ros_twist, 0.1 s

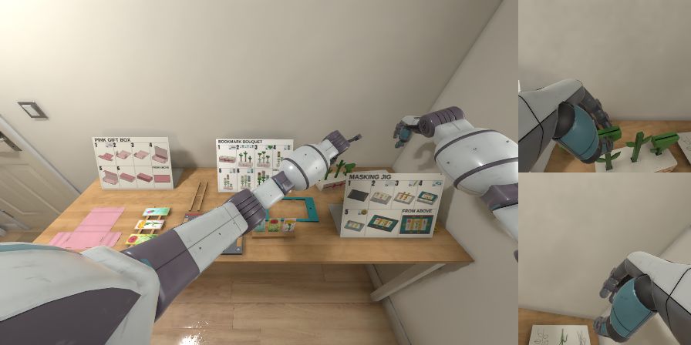R 992 -358 329, 33 -7 -94, 94 -5 34, 36, tips 21 29 153, 30 86 155, 6 86 154. L 925 -90 198, 28 -36 -89, -80 -60 -1, 10, tips 21 -42 153, 31 -71 154, 5 -72 154. Base. Head 19 42. Camera 113 27 752, 71 24 -66, 33 -95 0

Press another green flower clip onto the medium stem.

right_twist: {linear: {x: 0.000, y: 0.000, z: 0.000}, angular: {x: 0.00, y: 0.00, z: 0.00}}
right_gripper: {position: 0.037}
right_thumb: {thumb_x: 0.000, thumb_y: 0.000, thumb_z: 0.000}
right_index: {index_x: 0.000, index_y: 0.000, index_z: 0.000}
right_middle: {middle_x: 0.000, middle_y: 0.000, middle_z: 0.000}
left_twist: {linear: {x: -0.005, y: -0.006, z: -0.008}, angular: {x: 0.00, y: 0.00, z: 0.00}}
left_gripper: {position: 0.000}
left_thumb: {thumb_x: 0.000, thumb_y: 0.000, thumb_z: 0.000}
left_index: {index_x: 0.000, index_y: 0.000, index_z: 0.000}
left_middle: {middle_x: 0.000, middle_y: 0.000, middle_z: 0.000}
cmd_vel: {linear: {x: 0.000, y: 0.000}, angular: {z: 0.00}}
head: {pan: 0.00, tilt: 0.00}
